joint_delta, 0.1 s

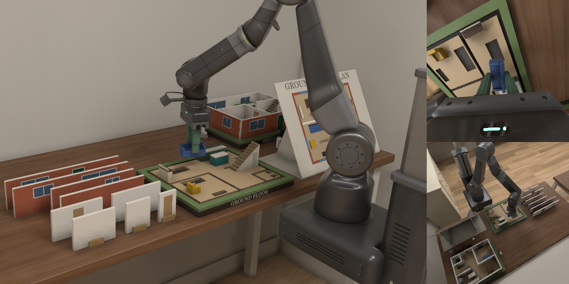R joints -32 33 96 -1 52 -39, 472 179 895, 1 -1 -100, 95 -32 1, 29. Torso joints 410. Base. Camera -667 1121 1460, 70 -63 -35, -65 -76 6

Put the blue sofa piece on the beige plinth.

R433488544508469458490 B500500500
